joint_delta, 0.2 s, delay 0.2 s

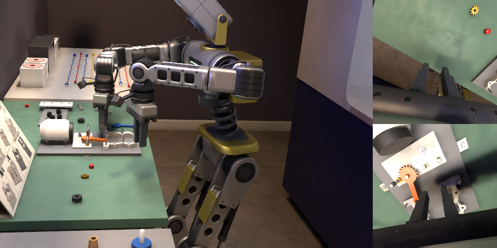R joints 82 13 -81 88 -98 96 -80, 441 1 971, 1 0 -100, -44 -90 -1, 26. L joints 121 67 -117 110 -78 88 48, 400 320 1032, 0 0 -100, 14 -99 0, 26. Torso joints 431. Base. Camera 776 1571 1547, -36 -87 -33, -93 36 7

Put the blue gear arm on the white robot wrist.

R480680514744525513521500 L500500500500500500500500 B500500500
